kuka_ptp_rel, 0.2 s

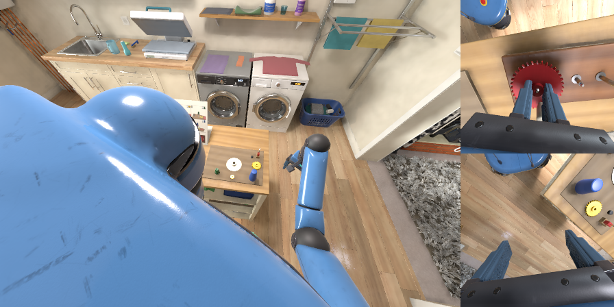R joints -35 35 81 0 -115 35, 525 92 238, 0 0 -100, 0 100 0, 94. L joints 78 9 88 0 -96 -58, 169 620 62, 1 1 -100, -34 94 0, 21. Torso joints 832. Base. Camera 79 53 886, 38 42 -83, 74 -67 0

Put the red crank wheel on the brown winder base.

L: PTP_REL {A1 0.04, A2 -0.07, A3 -0.81, A4 0.00, A5 0.88, A6 -0.05}
L: GRIP(11.1)
